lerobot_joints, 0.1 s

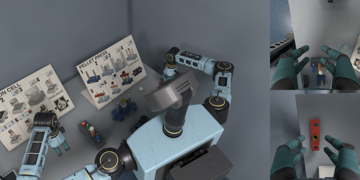R joints 76 56 -88 78 84 -80 -82, 529 -357 70, -1 0 -100, -26 97 0, 50, tips 19 -33 132, 19 33 131, -19 33 131, -19 -33 131. L joints 97 99 -90 130 -87 96 46, 331 380 202, 0 0 -100, 97 26 0, 30, tips 19 23 131, 19 -23 131, -19 -23 131, -19 23 131. Torso joints 754. Base. Camera -254 312 1165, 57 -31 -76, -48 -88 0
{"right_j1.pos": 76.2, "right_j2.pos": 55.9, "right_j3.pos": -87.8, "right_j4.pos": 78.4, "right_j5.pos": 84.2, "right_j6.pos": -79.7, "right_j7.pos": -82.1, "right_grip.pos": 45, "right_thumb_x.pos": 18.9, "right_thumb_y.pos": -33.3, "right_thumb_z.pos": 131.5, "right_index_x.pos": 18.6, "right_index_y.pos": 33.1, "right_index_z.pos": 131.1, "right_middle_x.pos": -18.6, "right_middle_y.pos": 32.6, "right_middle_z.pos": 130.8, "right_ring_x.pos": -18.6, "right_ring_y.pos": -33.3, "right_ring_z.pos": 130.9, "left_j1.pos": 97.0, "left_j2.pos": 99.2, "left_j3.pos": -90.0, "left_j4.pos": 130.1, "left_j5.pos": -86.6, "left_j6.pos": 95.8, "left_j7.pos": 46.0, "left_grip.pos": 27, "left_thumb_x.pos": 18.6, "left_thumb_y.pos": 23.3, "left_thumb_z.pos": 131.1, "left_index_x.pos": 18.6, "left_index_y.pos": -22.7, "left_index_z.pos": 131.0, "left_middle_x.pos": -18.6, "left_middle_y.pos": -23.5, "left_middle_z.pos": 131.2, "left_ring_x.pos": -18.6, "left_ring_y.pos": 23.4, "left_ring_z.pos": 131.2, "t1.pos": 753.6, "forward.pos": 0.0, "left.pos": 0.0, "turn_left.pos": 0.0}

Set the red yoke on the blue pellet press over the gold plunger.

{"right_j1.pos": 75.5, "right_j2.pos": 55.9, "right_j3.pos": -88.2, "right_j4.pos": 78.6, "right_j5.pos": 83.8, "right_j6.pos": -78.3, "right_j7.pos": -81.7, "right_grip.pos": 45, "right_thumb_x.pos": 18.9, "right_thumb_y.pos": -33.3, "right_thumb_z.pos": 131.5, "right_index_x.pos": 18.6, "right_index_y.pos": 34.2, "right_index_z.pos": 131.1, "right_middle_x.pos": -18.6, "right_middle_y.pos": 32.7, "right_middle_z.pos": 130.8, "right_ring_x.pos": -18.6, "right_ring_y.pos": -32.9, "right_ring_z.pos": 131.8, "left_j1.pos": 97.0, "left_j2.pos": 99.2, "left_j3.pos": -90.0, "left_j4.pos": 130.1, "left_j5.pos": -86.6, "left_j6.pos": 95.8, "left_j7.pos": 46.0, "left_grip.pos": 27, "left_thumb_x.pos": 18.6, "left_thumb_y.pos": 23.9, "left_thumb_z.pos": 131.2, "left_index_x.pos": 18.6, "left_index_y.pos": -22.9, "left_index_z.pos": 131.0, "left_middle_x.pos": -18.6, "left_middle_y.pos": -23.5, "left_middle_z.pos": 131.2, "left_ring_x.pos": -18.6, "left_ring_y.pos": 23.4, "left_ring_z.pos": 131.2, "t1.pos": 753.7, "forward.pos": 0.0, "left.pos": 0.0, "turn_left.pos": 0.0}
